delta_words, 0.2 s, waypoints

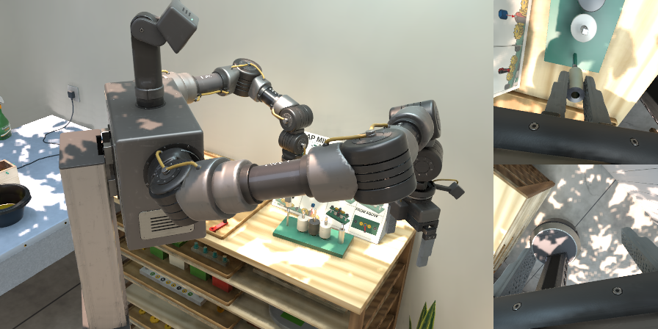R 354 656 868, 0 100 0, 30 0 -95, 110. L 159 890 1430, 0 100 0, -47 0 -88, 19. Base. Camera 1029, 1 47 88, 100 -2 0

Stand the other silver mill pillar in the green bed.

R right 0 L down 5 close 10 B500500500
